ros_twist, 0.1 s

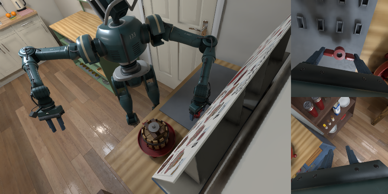R 407 -469 1060, 49 -6 -87, -13 -99 0, 40. L 491 297 887, 0 0 -100, 39 -92 0, 90. Base. Camera 924 -15 1701, -64 5 -76, 26 95 -16

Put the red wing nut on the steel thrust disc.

right_twist: {linear: {x: 0.000, y: 0.000, z: 0.000}, angular: {x: 0.00, y: 0.00, z: 0.00}}
right_gripper: {position: 0.040}
left_twist: {linear: {x: -0.003, y: -0.065, z: 0.110}, angular: {x: 0.00, y: -0.01, z: 0.40}}
left_gripper: {position: 0.080}
cmd_vel: {linear: {x: 0.000, y: 0.000}, angular: {z: 0.00}}
